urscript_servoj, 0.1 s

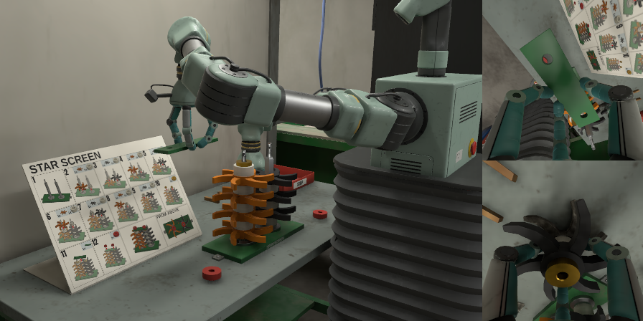R joints 83 9 -96 72 -124 98 29, 557 -11 824, 0 0 -100, -100 -7 0, 56, tips 0 -35 146, 32 18 146, -32 18 146. L joints 113 64 -91 102 -128 138 -12, 437 389 1079, 0 0 -100, 100 0 0, 38, tips 0 38 147, 14 -16 142, -14 -16 142. Torso joints 329. Base. Camera -348 1234 1331, 59 -77 -25, -80 -61 1
servoj([1.4504, 0.1599, -1.6686, 1.2537, -2.1684, 1.7067, 0.5137]) # right
rq_move(155) # right
set_thumb([0.000, -0.035, 0.146]) # right
set_index([0.032, 0.018, 0.146]) # right
set_middle([-0.032, 0.018, 0.146]) # right
servoj([1.9779, 1.1220, -1.5801, 1.7801, -2.2296, 2.4003, -0.2137]) # left
rq_move(187) # left
set_thumb([0.000, 0.038, 0.147]) # left
set_index([0.014, -0.016, 0.142]) # left
set_middle([-0.014, -0.016, 0.142]) # left
set_torso([0.329])
set_base([0.000, 0.000, 0.0000])

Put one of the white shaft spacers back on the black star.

servoj([1.4429, 0.1604, -1.6699, 1.2532, -2.1722, 1.6988, 0.5169]) # right
rq_move(196) # right
set_thumb([0.000, -0.025, 0.146]) # right
set_index([0.022, 0.012, 0.146]) # right
set_middle([-0.022, 0.012, 0.146]) # right
servoj([1.9813, 1.1219, -1.5799, 1.7805, -2.2302, 2.4027, -0.2145]) # left
rq_move(213) # left
set_thumb([0.000, 0.014, 0.139]) # left
set_index([0.007, -0.003, 0.137]) # left
set_middle([-0.007, -0.004, 0.136]) # left
set_base([0.000, 0.000, 0.0002])
